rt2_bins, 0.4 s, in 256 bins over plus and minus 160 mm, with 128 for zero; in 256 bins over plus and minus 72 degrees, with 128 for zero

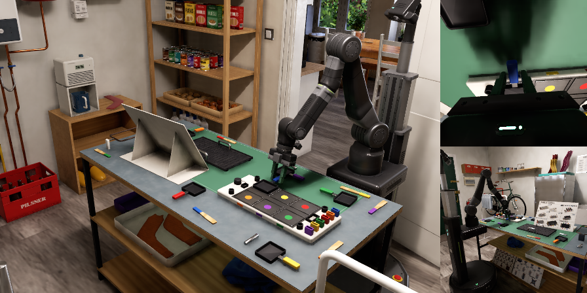R 456 -187 48, 26 -1 -97, 1 100 0, 32. Base. Camera 1712 745 875, -64 -65 -40, -71 70 1

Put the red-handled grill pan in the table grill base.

0 128 128 139 128 128 128 180 128 128 128
